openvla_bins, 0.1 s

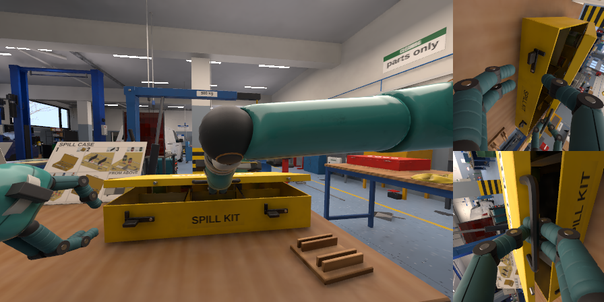R -27 77 403, -12 42 90, 6 91 -41, 0, tips 0 -5 144, 12 1 145, -12 2 145. L -250 121 273, 10 56 82, -15 -81 57, 35, tips 0 26 145, 12 -26 147, -12 -25 146. Base. Head -8 3. Camera 1110, 0 -100 -5

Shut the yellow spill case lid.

128 134 127 128 128 128 1 128 128 128 128 128 128 128 128 128 128 131 130 132 129 132 71 128 128 128 128 128 128 128 128 128 128 128 128 128 128
